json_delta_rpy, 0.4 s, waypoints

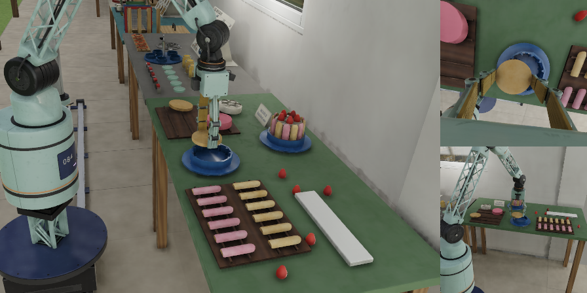R 703 -34 90, 0 1 -100, 54 -84 -1, 102. Base. Camera 1003 -1291 743, -17 86 -47, 97 23 7

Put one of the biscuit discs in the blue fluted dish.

{"arm": {"position": {"x": 23.4, "y": -19.0, "z": -9.2}, "rotation": {"roll": -0.7, "pitch": -0.3, "yaw": 0.1}, "grip": 0.57}}
